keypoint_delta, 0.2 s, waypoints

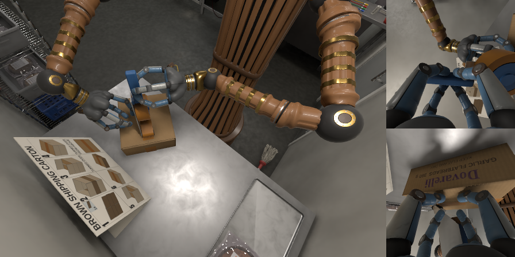R -234 695 378, 66 75 -4, 57 -46 68, 47, tips 0 -31 177, 33 3 178, 0 36 179, -36 0 179. L -156 507 396, -97 2 -24, -13 78 61, 22, tips 0 22 175, 21 5 175, -3 -20 175, -19 -7 174. Base. Camera 1700, 8 89 44, 100 -9 0

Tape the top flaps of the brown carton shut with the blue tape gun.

R499507500495506492508494509t500487505i506490502m500500500r500500500 L507500470502489490498512508t495477484i474476481m522528479r529526478
